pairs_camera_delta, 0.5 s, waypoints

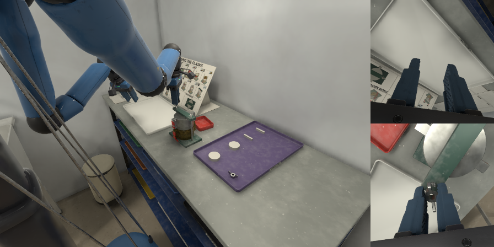R -45 -109 948, 5 85 52, -23 51 -83, 17. L -266 -125 983, 25 57 78, -93 -9 36, 35. Base. Camera 580, -6 -85 -52

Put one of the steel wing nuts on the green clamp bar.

R: position x=-1 y=+3 z=+0 grip=-17 | L: position x=+0 y=+0 z=+0 | base forward=+0 left=+0 turn_left=+0.0
